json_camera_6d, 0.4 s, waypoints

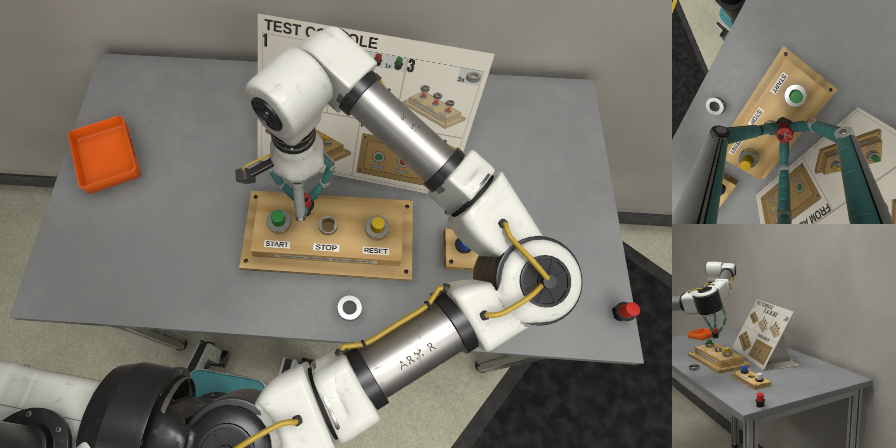R -57 -41 798, 0 38 93, -3 -93 38, 19, tips 0 -15 198, 14 8 199, -14 9 199. Base. Camera 871, 0 -38 -93
{"arm": {"position": [-0.057, -0.041, 0.798], "rotation": [-1.000, 0.027, -0.011, -0.029, -0.927, 0.375], "gripper": 0.019, "thumb": [0.000, -0.015, 0.198], "index": [0.014, 0.008, 0.199], "middle": [-0.014, 0.009, 0.199]}, "base": [0.000, 0.000, 0.000]}

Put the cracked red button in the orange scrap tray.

{"arm": {"position": [-0.214, -0.083, 0.814], "rotation": [-0.982, -0.173, 0.074, 0.188, -0.910, 0.369], "gripper": 0.005, "thumb": [0.000, -0.005, 0.195], "index": [-0.001, -0.001, 0.193], "middle": [0.001, 0.000, 0.193]}, "base": [0.000, 0.000, 0.000]}
